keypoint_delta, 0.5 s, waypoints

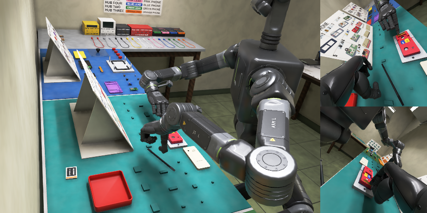R 86 594 983, 20 86 -47, 33 -51 -80, 0, tips 21 44 80, 17 47 124, 6 44 75, -10 40 66, -23 38 60. L 48 571 762, 0 100 1, 68 0 -74, 25, tips 17 -19 107, 16 -74 107, 7 -43 74, -10 -40 66, -21 -39 59. Base. Camera 634, 6 47 88, 99 -12 0

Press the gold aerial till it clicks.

R504493496489512526490516524t500501500i500500500m500500500r500500500l500500500 L500500500t500500500i499500500m500500500r500500500l500500500 B500500500
